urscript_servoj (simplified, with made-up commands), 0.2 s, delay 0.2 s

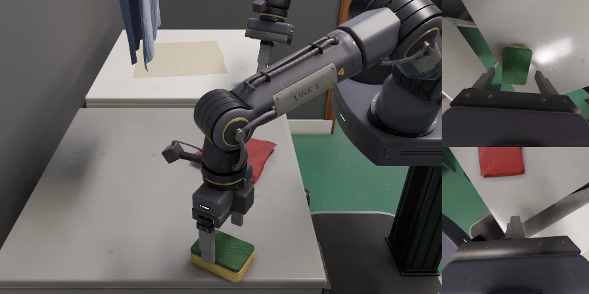R joints -19 28 17 113 -24 33 -12, 400 37 125, 19 36 -91, 89 -46 0, 0. L joints 43 44 16 55 -29 73 -55, 500 568 60, 0 0 -100, -49 -87 0, 88. Torso joints 503. Camera 504 1103 590, 0 -83 -55, -100 0 0
right: servoj([-0.3265, 0.4801, 0.3015, 1.9774, -0.4179, 0.5687, -0.2051])
right: rq_move(255)
left: servoj([0.7545, 0.7656, 0.2757, 0.9635, -0.5047, 1.2656, -0.9685])
left: rq_move(52)
set_torso([0.503])

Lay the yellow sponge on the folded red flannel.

right: servoj([-0.3270, 0.4800, 0.3016, 1.9770, -0.4177, 0.5698, -0.2047])
left: servoj([0.7552, 0.7685, 0.2743, 0.9593, -0.5064, 1.2612, -0.9706])
